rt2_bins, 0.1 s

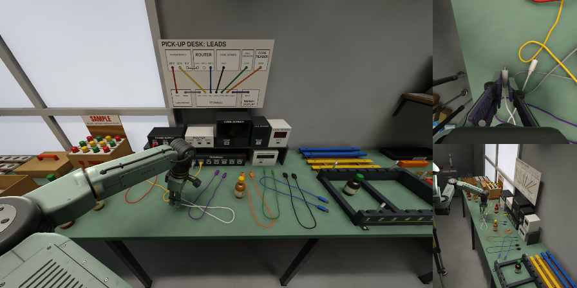R 618 168 58, -9 22 -97, 98 -15 -12, 11. Base. Head 0 33. Camera 245 0 580, 84 0 -54, 0 -100 0

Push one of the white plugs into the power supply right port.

0 141 131 136 128 127 107 255 128 128 128 128 128
